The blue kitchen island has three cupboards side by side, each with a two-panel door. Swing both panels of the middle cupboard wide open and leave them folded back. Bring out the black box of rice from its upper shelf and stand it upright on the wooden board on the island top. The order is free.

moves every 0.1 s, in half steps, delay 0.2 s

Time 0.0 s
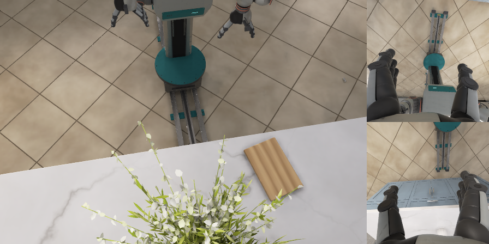C564 R435735491500600499599500517126t500425645i523574647m500574647r477574647e388715550 L555749487500600500402500482126t500576645i523426647m500426647r477426647e593729551

hold
L499502498
L495508494498500501500
L485518486498500504500
L475530474497500505500
L463542466495500507500
L451554458493502511500e492522478
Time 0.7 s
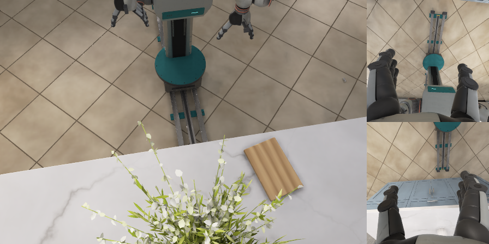C564 R435735491500600499599500517126t500425645i523574647m500574647r477574647e388715550 L554751486498600499402498482126t500576645i523426647m500426647r477426647e593730550

L441566453492502515500
L430576449492500518500
L419586448493498522500e490542467
L405596450492496525500
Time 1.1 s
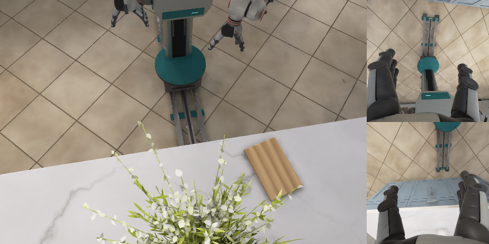C564 R435735491500600499599500517126t500425645i523574647m500574647r477574647e388715550 L543762477491599495402490483126t500576645i523426647m500426647r477426647e591735545

L392604453492496531500e489554462
L381610460493494535500
L375612468497490539500e486570462
L367612477500488543500
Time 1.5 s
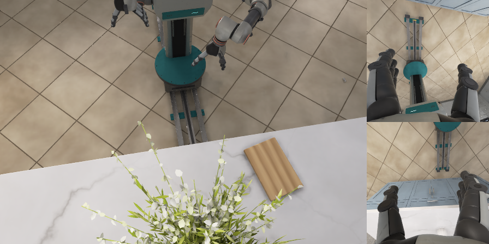C564 R435735491500600499599500517126t500425645i523574647m500574647r477574647e388715550 L522783466473596490406472482126t500576645i523426647m500426647r477426647e587746536

L362612486499484545500e483584465
L363608496502480548500e482584470
L369602504505476549500
L376598512505474549500e479592479
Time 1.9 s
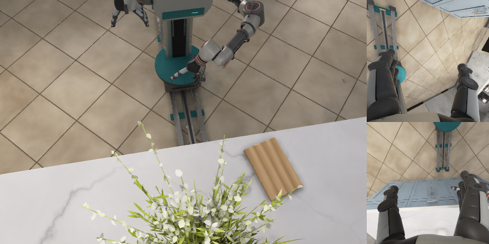C564 R435735491500600499599500517126t500425645i523574647m500574647r477574647e388714550 L493807460447584486420446475126t500576645i523426647m500426647r477426647e582762528

L384592518508472549500
L396584523508468549500e477588491
Re503506500 L413572522505466546500
L434556515500464543500
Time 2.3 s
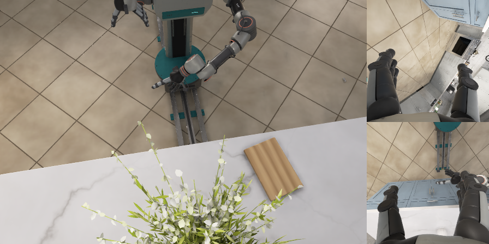C564 R435735491500600499599500517126t500425645i523574647m500574647r477574647e388714550 L465828462425562478450424459126t500576645i523426647m500426647r477426647e576782523

L453540506497462542500
L469512500496460545500
L479496503500460550500
L490484501507458554500e483548504
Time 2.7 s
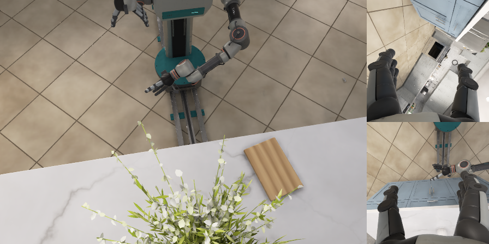C564 R435735491500600499599500517126t500425645i523574647m500574647r477574647e388714550 L449840464417536457489414449126t500576645i523426647m500426647r477426647e571797522

L503480497514456556500e480542504
L514482498514456556500e478538505
L525488502514456554500e477536507
L535494507513458552500e478536508
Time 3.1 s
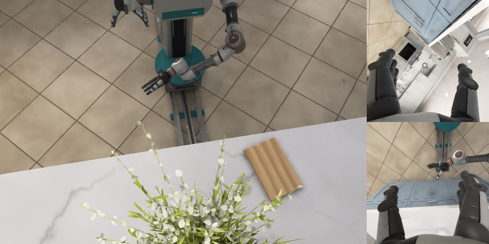C564 R435735491500600499599500517126t500425645i523574647m500574647r477574647e388715550 L446837464424511436531420449126t500576645i523426647m500426647r477426647e567806523

L542500512512460548500e478534508
L547506512511460543500e480532507
L550508515511460541500e480530507
L550510518510462536500e480526507
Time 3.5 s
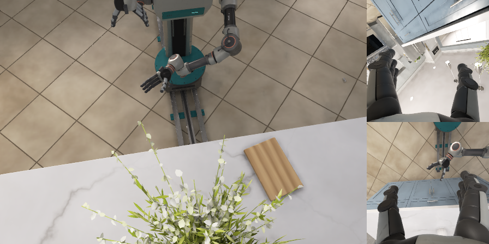C564 R435735491500600499599500517126t500425645i523574647m500574647r477574647e388714550 L454835464450492414577450460126t500576645i523426647m500426647r477426647e563813524

L550512518510464533500e480522507
L550516518510466531500e481520508
L545518519511466528500e482518507
L541518517511470522500e483516504
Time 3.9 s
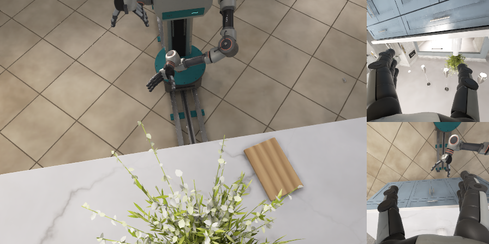C564 R435735491500600499599500517126t500425645i523574647m500574647r477574647e388715550 L464837467474490404594474478126t500576645i523426647m500426647r477426647e559819526

L536516514510474518500e487512503
L530512514507478515500e488508505
L522510513506482510500
L515508511507488508500e491506502
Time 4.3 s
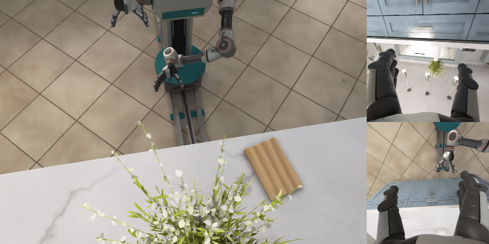C564 R435735491500600499599500517126t500425645i523574647m500574647r477574647e388715550 L475841472500496400600495500126t500576645i523426647m500426647r477426647e557822527

L510506505504492505500
hold
hold
hold
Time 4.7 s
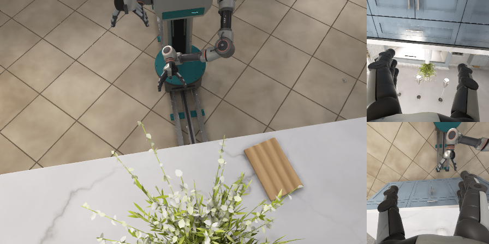C564 R435735491500600499599500517126t500425645i523574647m500574647r477574647e388715550 L479843474510500400600501510126t500576645i523426647m500426647r477426647e555823527

hold
R500506500 L500504500
R500514500e501514502 L500514500e499512498
R500522500e503526500 L500524500e499524498
R500532500e503534500 L500532500e500532500
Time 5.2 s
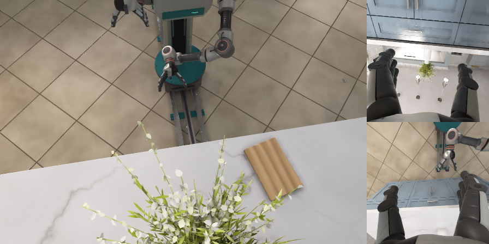C564 R435735491500600499599500517126t500425645i523574647m500574647r477574647e388715550 L479843474510500401599501510126t500576645i523426647m500426647r477426647e555823527

R500540500e500538500 L500538500e500538500
R500548500e497542500 L500548500e498546501
R499552498e494544500 L499552498e500548503
R499546498e497542500 L499546498e498544501
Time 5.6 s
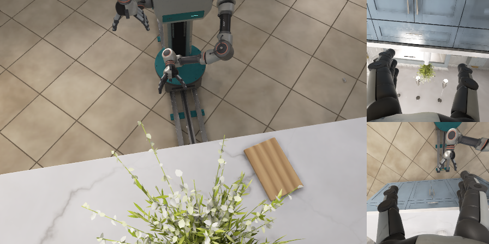C564 R435742491500600499599500517126t500425645i523574647m500574647r477574647e388722550 L479851474510500401599501510126t500576645i523426647m500426647r477426647e555830527

R500540500e500540500 L500542500e500540500
R501540502e500540500 L501540502e500540500
R501542502e500540500 L501540502e500540500
R500540500e500540500 L500540500e502540499
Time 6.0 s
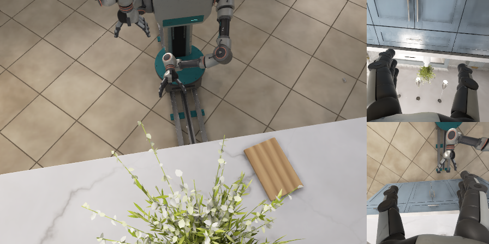C564 R435753491500600499599500517126t500425645i523574647m500574647r477574647e387731550 L479861474510500401599501510126t500576645i523426647m500426647r477426647e555840528

R499540498e500540500 L499540498e500540500
R500538500e500540500 L500538500e500540500
R500536500e502540499 L500538500e502538499
R500540500e500540500 L502540499e502540499
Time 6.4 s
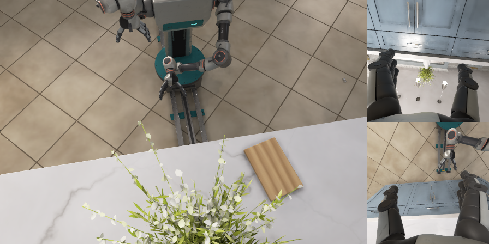C564 R435762491500600499599500517126t500425645i523574647m500574647r477574647e387740550 L479870474510500401599501510126t500576645i523426647m500426647r477426647e555849528

R500540500e500540500 L500540500e500540500
R500540500e500540500 L500540500e500540500
R500542500e500540500 L500540500e500540500
R500542500e500540500 L500542500e500542500
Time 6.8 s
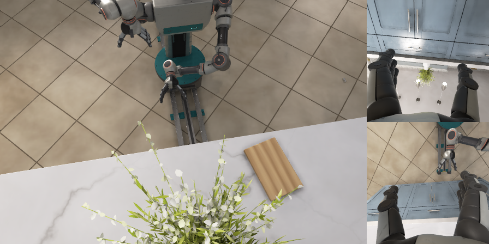C564 R435771491500600499599500517126t500425645i523574647m500574647r477574647e387749550 L479879474510500401599501510126t500576645i523426647m500426647r477426647e555858528

R500540500e500540500 L500540500e500540500
R500538500e500540500 L500538500e500540500
R500538500e500540500 L500538500e500540500
R500538500e500540500 L500540500e500540500
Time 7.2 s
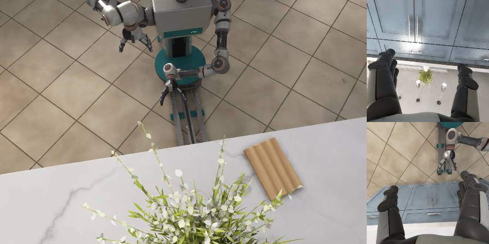C564 R435780491500600499599500517126t500425645i523574647m500574647r477574647e387758550 L479888474510500401599501510126t500576645i523426647m500426647r477426647e555867528

R500538500e501540502 L500538500e500538500
R500540500e501540502 L500538500e500540500
R500536500e503540500 L500536500e502538499
R500528500e507538499 L500530500e502534496
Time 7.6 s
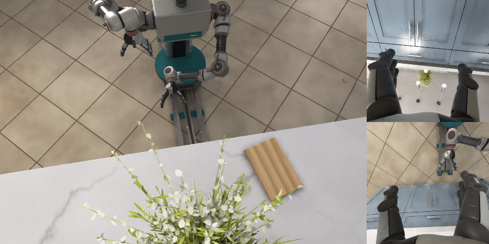C564 R435788491500600499599500517126t500425645i523574647m500574647r477574647e387767550 L479896474510500401599501510126t500576645i523426647m500426647r477426647e555876528

R500520500 L500520500
Re502512499 Le500510500
hold
hold
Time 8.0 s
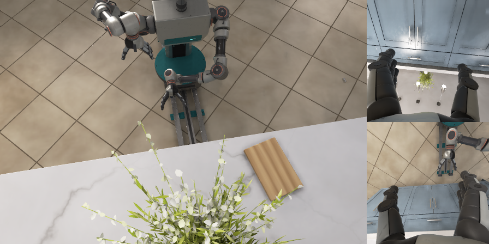C564 R435794491500600499599500517126t500425645i523574647m500574647r477574647e388774550 L479903474510500401599501510126t500576645i523426647m500426647r477426647e555883527

hold
hold
R500502500 L500502500 B501500500
B508500498
B519500495
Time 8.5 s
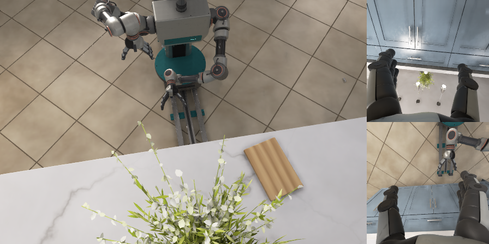C564 R435795491500600499599500517126t500425645i523574647m500574647r477574647e388775550 L479903474510500401599501510126t500576645i523426647m500426647r477426647e555883527

B531500492
B541500489
B550501486
B557502485
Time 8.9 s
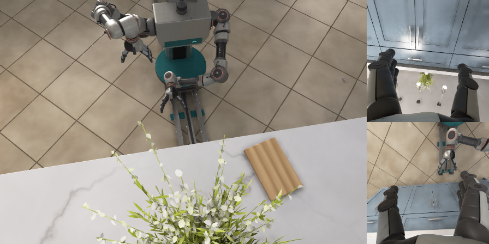C564 R435795487500600499599500516126t500425645i523574647m500574647r477574647e388775544 L479903469509500400600501509126t500576645i523426647m500426647r477426647e555883519

B561502484
B563502483
B564504482
B562505483
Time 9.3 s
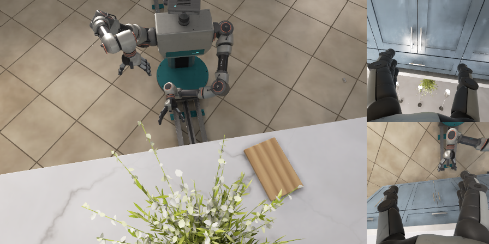C564 R433795466500600499599500512126t500425645i523574647m500574647r477574647e389775525 L476903447505500400600501505126t500576645i523426647m500426647r477426647e555883492

B557505485
B550505487
B542504488
B532504491
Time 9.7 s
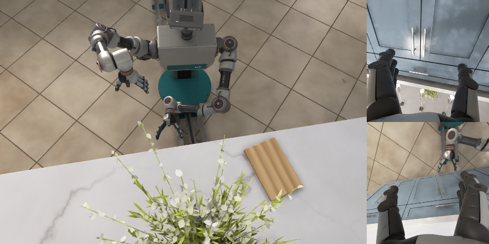C564 R431795439500600499600500506126t500425645i523574647m500574647r477574647e391775504 L473903417499500400600501499126t500576645i523426647m500426647r477426647e554883462

B522503494
B510501497
hold
hold
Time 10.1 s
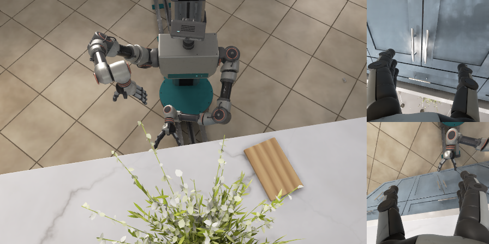C564 R430795426500600500600500503126t500425645i523574647m500574647r477574647e392775492 L471903403496500400600501496126t500576645i523426647m500426647r477426647e554883446

hold
hold
hold
hold
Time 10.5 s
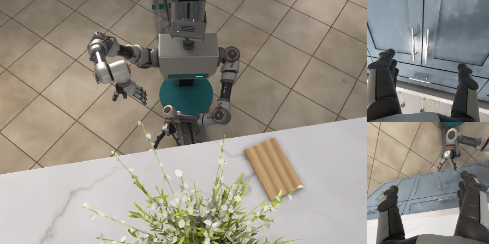C564 R430795427500600499600500503126t500425645i523574647m500574647r477574647e392775492 L471903403496500400600501496126t500576645i523426647m500426647r477426647e554883445

L499498490t500496500i500504500m500504500r500504500
L499498477t500490500i500510500m500510500r500510500
L498498470t500488500i500512500m500512500r500512500
L497498466t500490500i500511500m500511500r500511500
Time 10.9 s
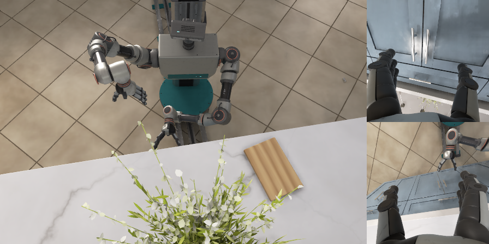C564 R430795426500600499600500503126t500425645i523574647m500574647r477574647e392775492 L471903402496500400600501496126t500575645i523427647m500427647r477427647e554883445

L496498461t500492500i500511500m500511500r500511500
L496498459t500494500i500511500m500511500r500511500
L496498456t500494500i500511500m500511500r500511500e499486496
L496498456t500493500i500511500m500511500r500511500
